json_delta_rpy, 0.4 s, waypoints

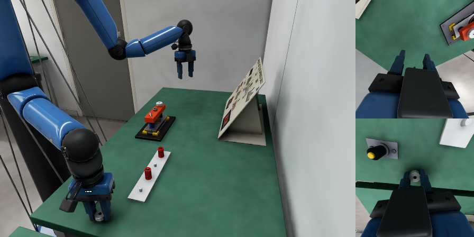R 305 -375 19, 0 0 -100, 100 10 0, 28. L 511 331 191, 0 0 -100, -86 -51 0, 50. Base. Camera 556 -762 512, -7 88 -46, 100 7 -3

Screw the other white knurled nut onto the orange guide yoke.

{"right": {"position": {"x": -2.2, "y": 7.4, "z": 89.1}, "rotation": {"roll": -0.1, "pitch": -0.3, "yaw": 11.5}, "grip": 0.00}, "left": {"position": {"x": 0.0, "y": 0.0, "z": 0.1}}, "base": {"forward": -0.1, "left": -0.1, "turn_left": 0.0}}
